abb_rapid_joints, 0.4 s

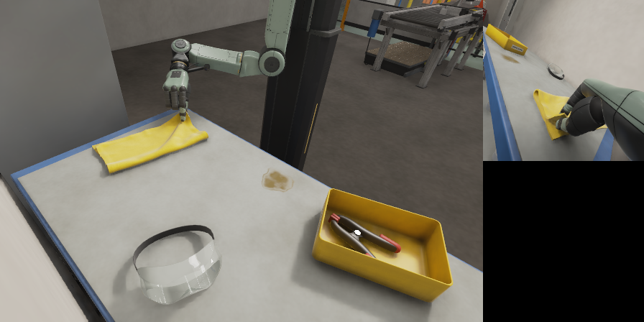R joints 53 -5 102 63 -98 -81, 426 -116 37, 27 33 -90, 71 56 42, 0, tips 19 47 150, 22 66 151, 8 53 79, -13 50 70. Torso joints 730. Camera 921 573 525, -60 -49 -64, -67 74 5
MoveAbsJ [52.9,-5.0,102.1,62.7,-98.4,-80.8], vmax, fine, tool0;
g_MoveTo 0.0;
Set_thumb [18.7,46.6,149.5];
Set_index [22.0,66.2,151.3];
Set_middle [8.3,53.4,78.5];
Set_ring [-13.3,50.4,69.8];
Set_torso [730.0];

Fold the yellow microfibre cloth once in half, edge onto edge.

g_MoveTo 11.6;
Set_thumb [19.7,34.7,148.4];
Set_index [20.4,78.4,149.7];
Set_middle [8.3,52.5,87.4];
Set_ring [-13.3,48.2,79.5];
